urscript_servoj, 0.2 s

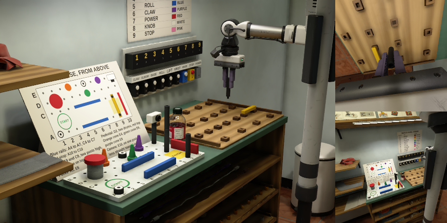R joints 51 87 -87 92 -93 93 -74, 788 -48 130, 0 0 -100, 90 43 0, 15. Torso joints 652. Base. Camera -830 1109 568, 85 -46 -27, -48 -88 1
servoj([0.8908, 1.5225, -1.5222, 1.6117, -1.6215, 1.6207, -1.3003])
rq_move(220)
set_torso([0.652])
set_base([0.000, 0.000, 0.0000])

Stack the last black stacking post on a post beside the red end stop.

servoj([0.8933, 1.5287, -1.5138, 1.7663, -1.5986, 1.6364, -1.1475])
rq_move(255)
